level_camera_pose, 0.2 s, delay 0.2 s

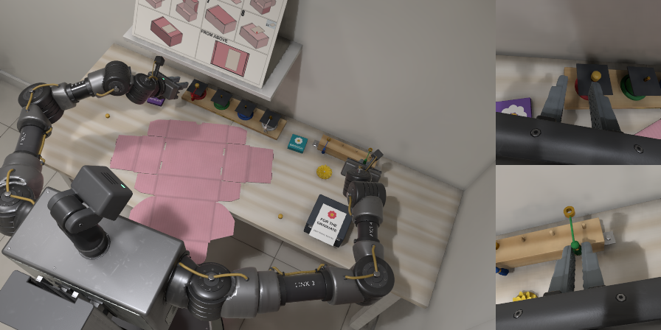R 409 1288 729, 34 64 69, 90 0 -44, 11. L -200 1257 1028, 49 60 63, 79 -1 -62, 28. Camera 2138, 2 87 49, 100 -3 0
R602822432534564569590500456011 L450814507549560563579499438028

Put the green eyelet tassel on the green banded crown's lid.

R584819439534564569590500456000 L434815502549560563579499438028
